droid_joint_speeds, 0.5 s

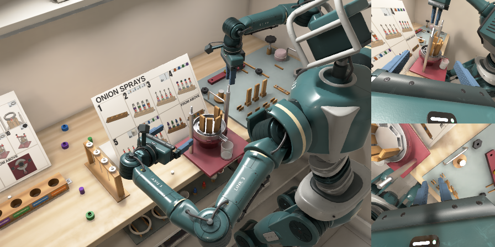R joints 107 12 -93 91 -74 90 12, 426 15 208, 0 1 -100, 91 -41 0, 26. L joints 132 113 -131 104 -28 80 -85, 327 362 203, 25 -95 -21, -97 -25 0, 109. Torso joints 396. Base. Camera -398 887 1057, 58 -46 -67, -64 -77 -3

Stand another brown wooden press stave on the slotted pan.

[-0.10, 0.41, -0.02, 0.30, -0.13, 0.00, -0.67, 0.76, 0.00, 0.00, 0.00, 0.00, 0.00, 0.00, 0.00, 0.01, 0.000, 0.000, 0.000, 0.000]
